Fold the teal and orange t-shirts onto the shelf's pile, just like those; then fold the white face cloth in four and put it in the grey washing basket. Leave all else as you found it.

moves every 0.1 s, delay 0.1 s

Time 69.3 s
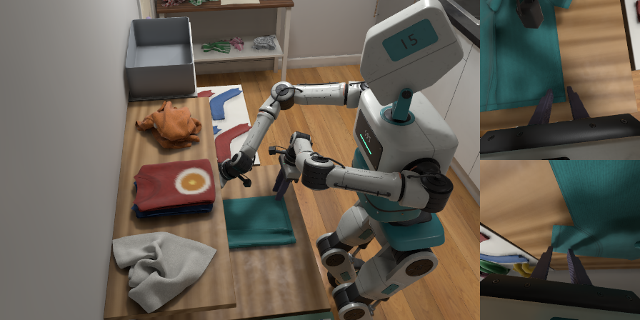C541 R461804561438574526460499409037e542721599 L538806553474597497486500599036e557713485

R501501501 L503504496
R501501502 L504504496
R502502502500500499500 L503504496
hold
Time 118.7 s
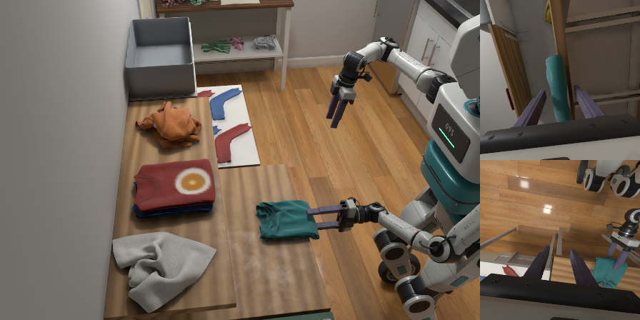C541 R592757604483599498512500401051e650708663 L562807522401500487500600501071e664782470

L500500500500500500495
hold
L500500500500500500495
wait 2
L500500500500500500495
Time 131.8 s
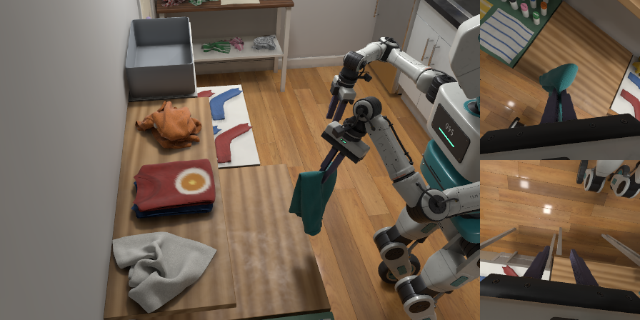C541 R592757604483599498512500401051e650708663 L563729496462593495426473561008e625710450

L503493496506487502500e503494492
L503494496506487502500e504493490
L504493496506488502500e504490490
L504493495505488502500e506489488
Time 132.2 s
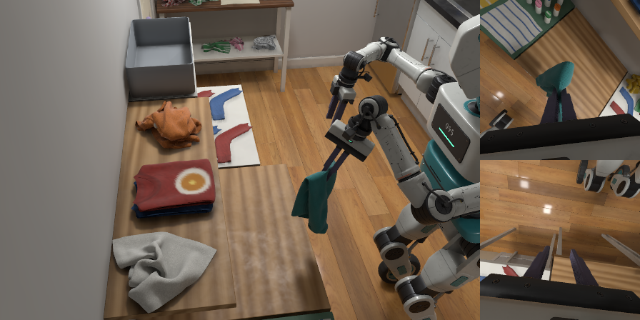C541 R592757604483599498512500401051e650708663 L564726494461592496416466543008e626707446

L503492496505488503500e505489490
L503491496506487503500e505489491
L504491496506487502500e507488489
L503492495506488502500e506487491
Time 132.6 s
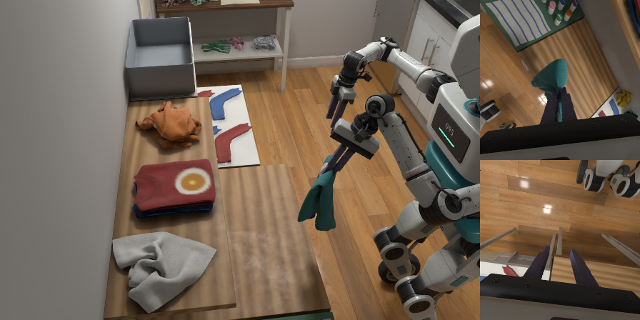C541 R592757604483599498512500401051e650708663 L565723492458591496412460526008e629702442

L503491495506488502500e506486492
L504491496506487503500e507487491
L504490496505487503500e507486493
L503489496505488502500e507485494
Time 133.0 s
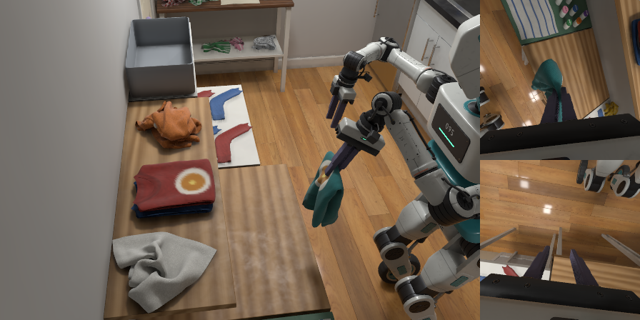C541 R592757604483599498512500401051e650708663 L567718490455589495411455502008e632696438

L504487496506488502500e508484494
L505485496505489503500e509483494
L504482497502493507500e511483492
L503478498500498511500e514483488
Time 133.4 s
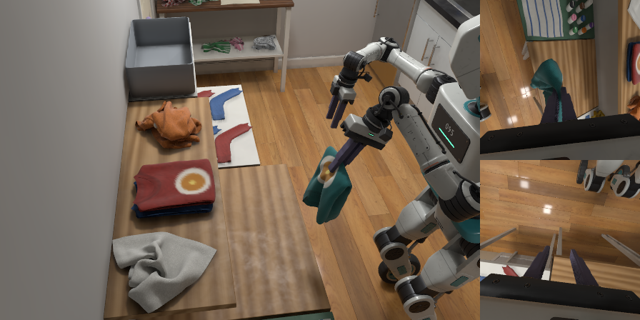C541 R592757604483599498512500401051e650708663 L568710489448585493416448488008e636688435

L503474498499500513500e513486489
L503470497498500513500
L504466498498500513500
L505464498498500513500
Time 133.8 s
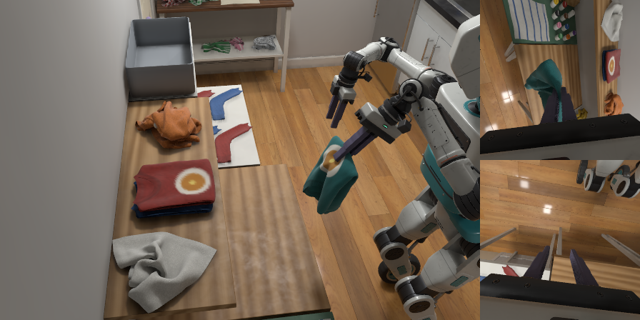C541 R592757604483599498512500401051e650708663 L569698488434575491426433490008e641683431

L506461498498500512500
L506458499498500512500
L505458499499500512500e511484499
L505462499499500511500
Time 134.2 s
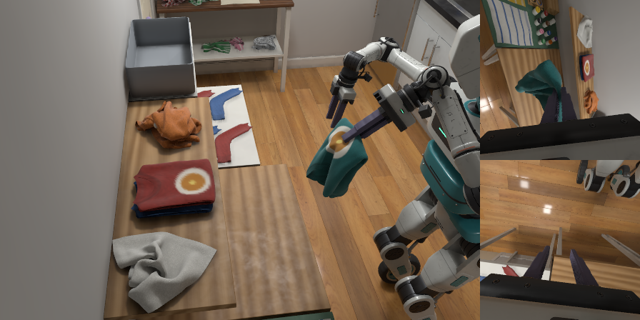C541 R592757604483599498512500401051e650708663 L572680487421561490440421491008e645677431

L504471500499500509500
L502480501499500506500
L500490501
L500497500
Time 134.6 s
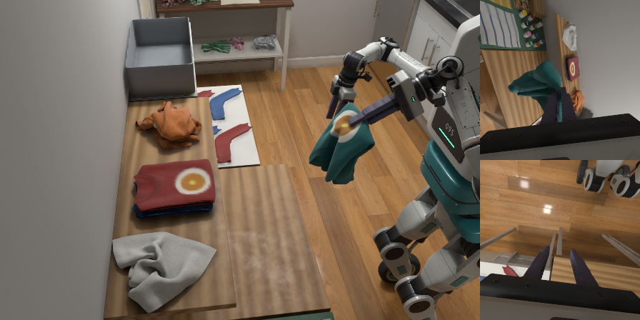C541 R592757604483599498512500401051e650708663 L573671487416553489447415492008e646674431

hold
hold
L500500500500500501500
hold
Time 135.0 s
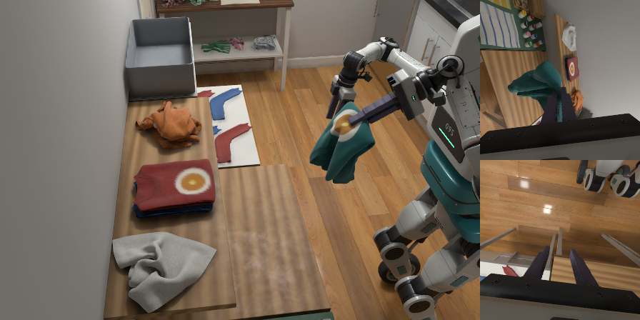C541 R592757604483599498512500401051e650708663 L573671487416553489448415493008e646674431

R500499500 L500499500
R500495500e500495500 L500495500e500493501
R500487500e500487500 L500487500e500485501
R500480500e500480500 L501480500e500479501
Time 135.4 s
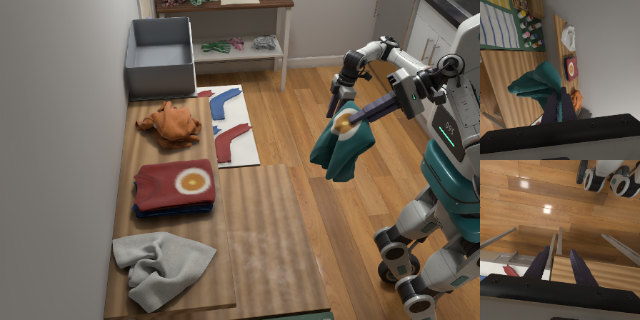C541 R592753604483599498512500401051e650705663 L573667487416553489448415493008e647671431

R500475500e500477500 L501475500e500477502
R500474500e499478499 L500474500e500476503
R500478500e500479500 L500477500e500478502
R501481500e500480500 L500480500e500480501
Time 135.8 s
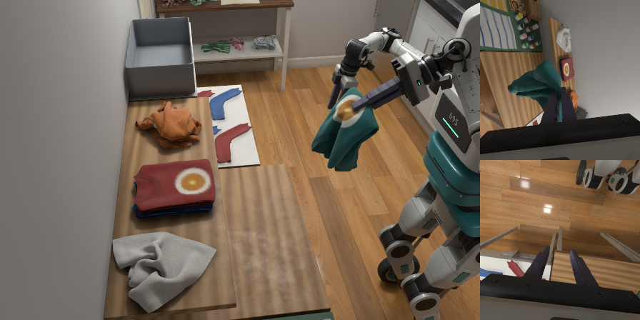C541 R592743604483599498512500401051e650695663 L573657487416553489448415492008e647661432

R501481500e500481500 L500481500e500481500
R500485500e501482501 L500485500e500482499
Re501488501 L500493500e500488498
R500499500
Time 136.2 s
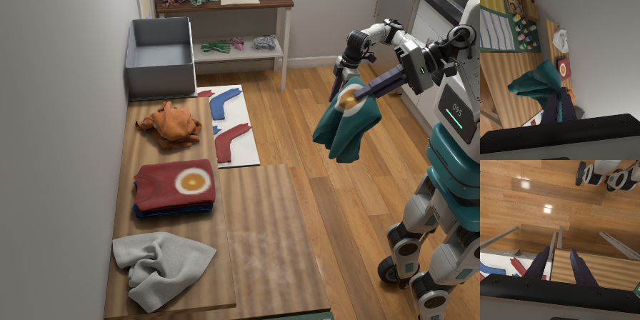C541 R592737604483599498512500401051e650688663 L573651487416553489448415493008e647653431

hold
hold
hold
hold
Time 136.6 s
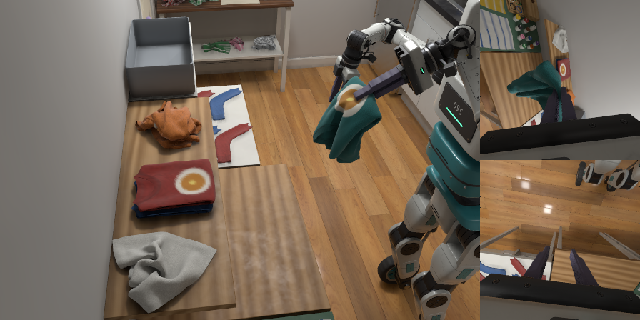C541 R592737604483599498512500401051e650688663 L573651487416553489448415492008e647654431

hold
hold
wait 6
B502500500
B509500500
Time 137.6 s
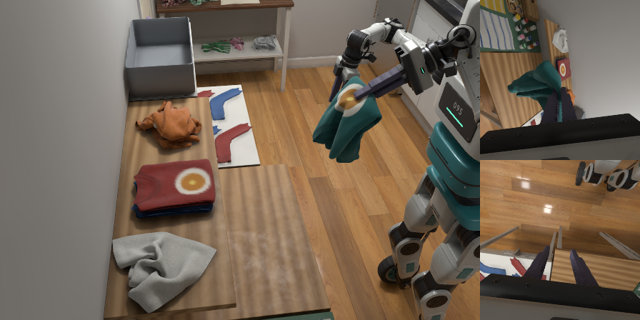C541 R592737604483599498512500401051e650688663 L573651487416553489448415493008e647654431

B519500500
L497501500 B529500500
B538500500
B546500500
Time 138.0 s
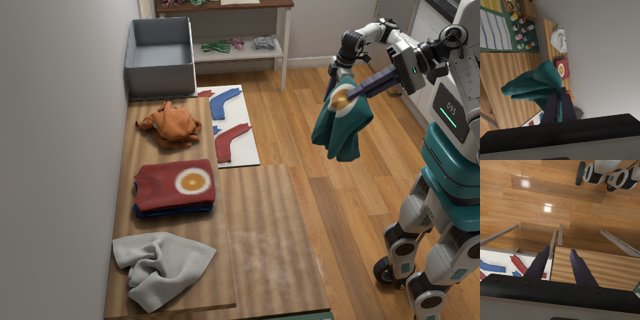C541 R580737603483598498512500401051e638688662 L561651486416553489448415493008e635653429

B553500500
B559500500
B563500500
B565500500
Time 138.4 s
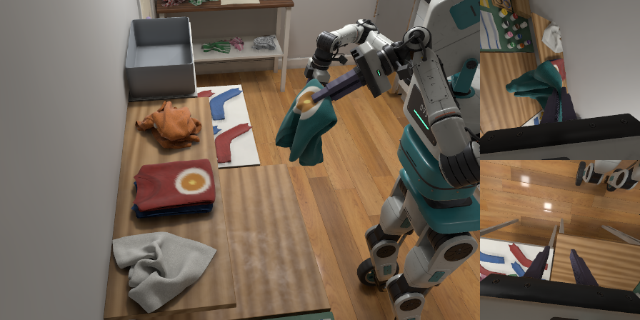C541 R558737600483599498512500401051e612688658 L539651483416553489448415493008e609653426

B565500500
B564500500
B562500500
B559500501
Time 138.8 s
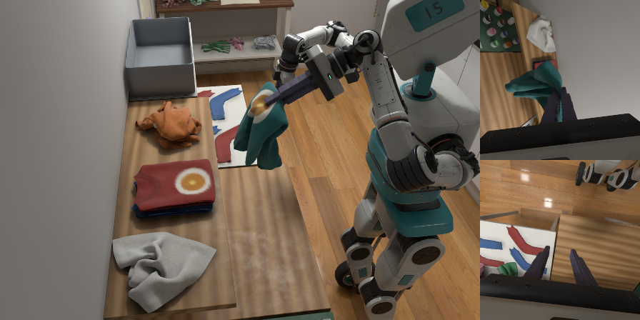C541 R525737596483599498512500401051e583688655 L506651479416553489448415492008e580653423

B553500501
B546500500
B537500500
B528500500
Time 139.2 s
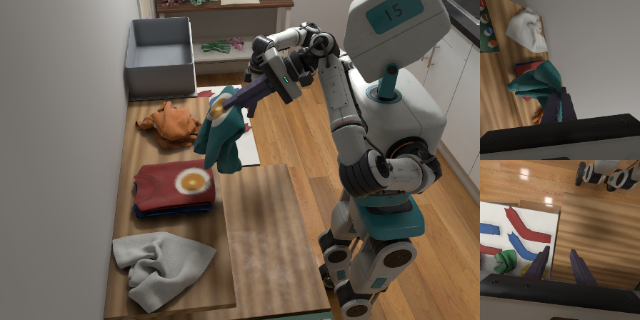C541 R506737594483599498512500401051e562688652 L487651477416553489448415492008e559653420

B519500500
B509500500
hold
hold
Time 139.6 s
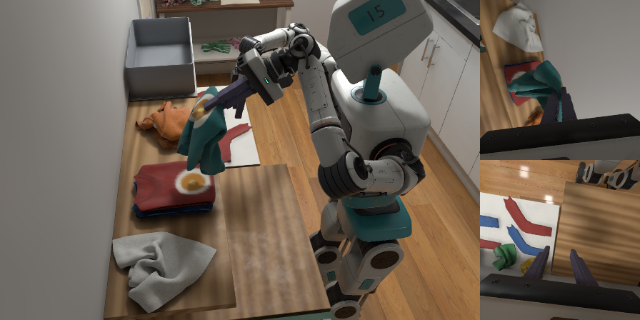C541 R499737593483599498512500401051e557688652 L480651476416553489447415492008e554653420

B500500500
hold
hold
hold
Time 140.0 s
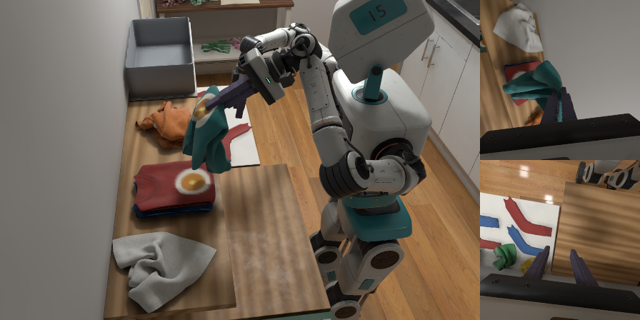C541 R499737593483599498512500401051e557688652 L481651476416553489448415492008e554653420

hold
L497501499500500499500
L493502499501500497500
L489503498501500494500
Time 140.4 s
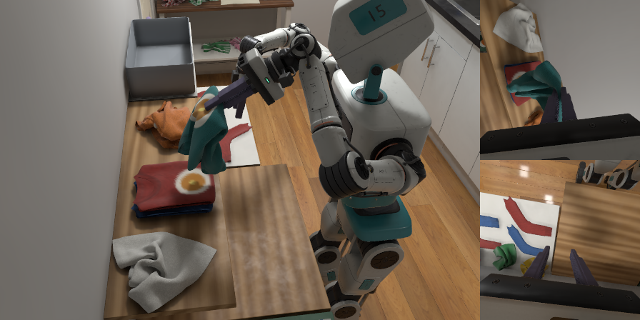C541 R499737593483599498512500401051e557688652 L480651476417554489447416492008e554654420

L485503497501500492500
L481503496501500491500
L480504496501500491500
L480504497501500491500
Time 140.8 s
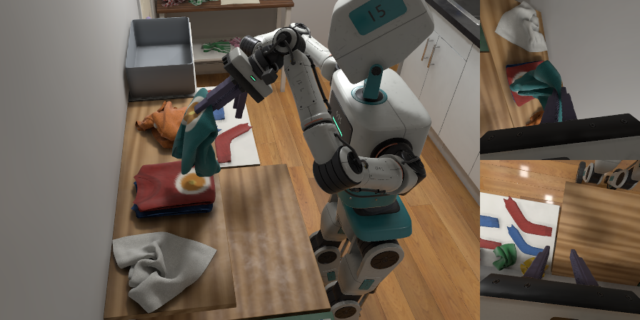C541 R499737593483599498512500401051e557688652 L471653474426566490434425491008e550653426

L480504497501500491500
L479504497501500492500
L478504497501500493500
L477504496501499494500
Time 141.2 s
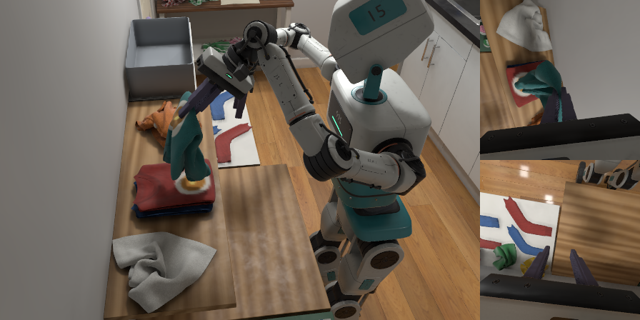C541 R499737593483599498512500401051e557688652 L462655473436576492424435490008e546651436

L477503496501499495500
L478503497501500495500
L480503498501500496500
L485501498500500497500
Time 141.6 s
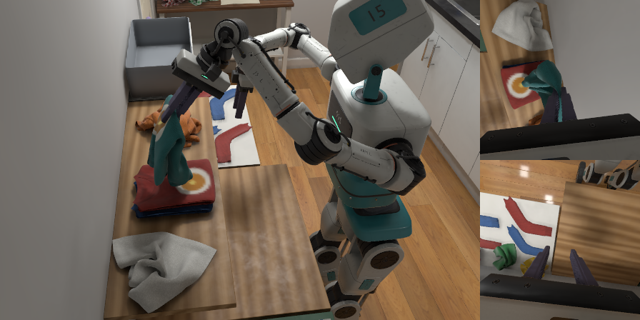C541 R499737593483599498512500401051e557688652 L453657471442581493419442488008e543649449

L490500498500500498500
hold
hold
hold
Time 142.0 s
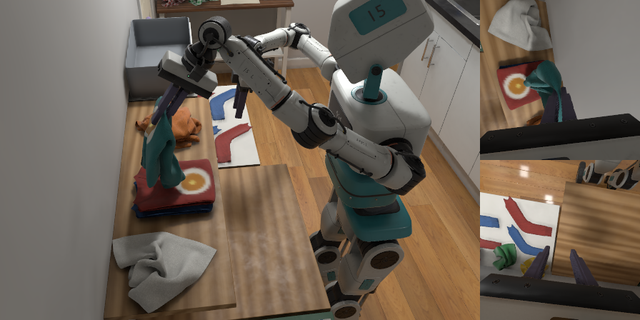C541 R499737593483599498512500401051e557688652 L450657471445583493418444488008e543648455

hold
hold
hold
L500500500
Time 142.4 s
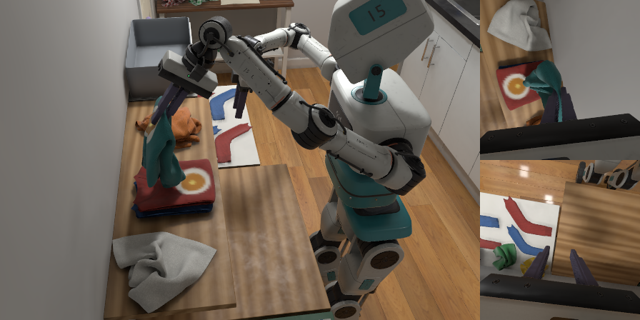C541 R499737593483599498512500401051e557688652 L450657471444583493418444488008e543648454

hold
hold
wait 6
L497500499
L493499498500500502500
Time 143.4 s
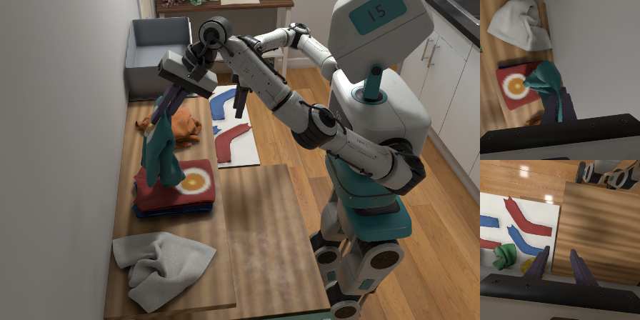C541 R499737593483599498512500401051e557688652 L449657471444583493418444488008e543648455

L489498499499500504500
L485499498499500505500
L482500498499500505500
L480499498499499506500
